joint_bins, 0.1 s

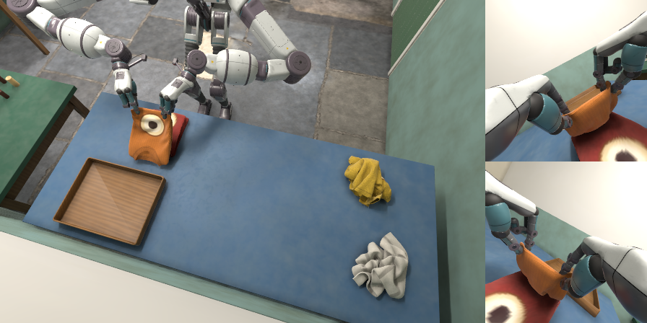R joints 120 59 -100 138 6 -60 91, 674 -80 172, 52 22 -82, 79 24 56, 0, tips 22 47 152, 33 67 155, 9 56 78. L joints 83 53 -60 138 9 -64 69, 672 67 171, 53 -24 -81, -79 21 -58, 0, tips 22 -47 153, 25 -69 156, 9 -56 79. Torso joints 351. Base. Camera 1202 516 1053, -39 -9 -92, -19 98 -2

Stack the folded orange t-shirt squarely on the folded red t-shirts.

122 129 126 130 113 126 132 1 128 128 128 128 128 128 128 128 128 121 129 128 131 115 131 130 0 128 128 128 128 128 128 128 128 128 128 128 128 128
